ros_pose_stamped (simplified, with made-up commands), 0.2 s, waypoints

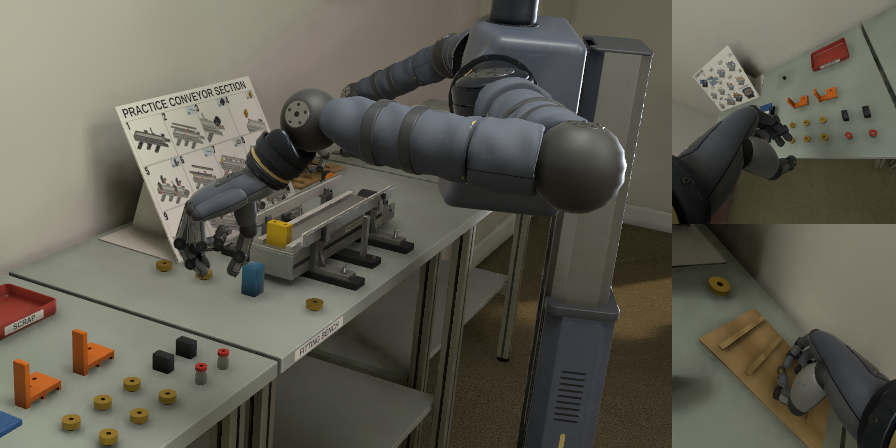R 451 -709 4, 1 0 -100, 100 -9 1, 3, tips 17 33 106, 18 58 108, 6 45 65, -10 42 58, -22 41 52. L 392 432 222, 0 0 -100, -100 -9 0, 21, tips 15 -28 125, 24 -65 125, 6 -64 125, -10 -40 66, -21 -39 60. Base. Camera 135 1534 684, 10 -94 -33, -99 -13 7
right_pose: {position: {x: 0.4514, y: -0.7092, z: 0.0036}, orientation: {x: 0.739, y: 0.674, z: 0.004, w: 0.000}}
right_gripper: {position: 0.0031}
right_thumb: {thumb_x: 0.0174, thumb_y: 0.0334, thumb_z: 0.1064}
right_index: {index_x: 0.0183, index_y: 0.0583, index_z: 0.1075}
right_middle: {middle_x: 0.0063, middle_y: 0.0447, middle_z: 0.0653}
right_ring: {ring_x: -0.0097, ring_y: 0.0416, ring_z: 0.0579}
right_little: {little_x: -0.0217, little_y: 0.0406, little_z: 0.0525}
left_pose: {position: {x: 0.3922, y: 0.4318, z: 0.2218}, orientation: {x: 0.740, y: -0.673, z: 0.001, w: 0.001}}
left_gripper: {position: 0.0212}
left_thumb: {thumb_x: 0.0146, thumb_y: -0.0284, thumb_z: 0.1246}
left_index: {index_x: 0.0235, index_y: -0.0648, index_z: 0.1253}
left_middle: {middle_x: 0.0061, middle_y: -0.0644, middle_z: 0.1253}
left_ring: {ring_x: -0.0099, ring_y: -0.0400, ring_z: 0.0661}
left_little: {little_x: -0.0211, little_y: -0.0389, little_z: 0.0595}
base: {forward: 0.0000, left: 0.0000, turn_left: 0.000}

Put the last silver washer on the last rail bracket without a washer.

right_pose: {position: {x: 0.4504, y: -0.7094, z: 0.0075}, orientation: {x: 0.738, y: 0.675, z: 0.002, w: -0.001}}
right_gripper: {position: 0.0000}
right_thumb: {thumb_x: 0.0175, thumb_y: 0.0371, thumb_z: 0.1050}
right_index: {index_x: 0.0187, index_y: 0.0544, index_z: 0.1060}
right_middle: {middle_x: 0.0063, middle_y: 0.0447, middle_z: 0.0652}
right_ring: {ring_x: -0.0098, ring_y: 0.0417, ring_z: 0.0578}
right_little: {little_x: -0.0214, little_y: 0.0406, little_z: 0.0523}
left_pose: {position: {x: 0.3924, y: 0.4314, z: 0.2219}, orientation: {x: 0.740, y: -0.673, z: 0.001, w: 0.000}}
left_gripper: {position: 0.0210}
left_thumb: {thumb_x: 0.0147, thumb_y: -0.0283, thumb_z: 0.1246}
left_index: {index_x: 0.0233, index_y: -0.0644, index_z: 0.1252}
left_middle: {middle_x: 0.0061, middle_y: -0.0643, middle_z: 0.1252}
left_ring: {ring_x: -0.0099, ring_y: -0.0405, ring_z: 0.0655}
left_little: {little_x: -0.0209, little_y: -0.0388, little_z: 0.0596}
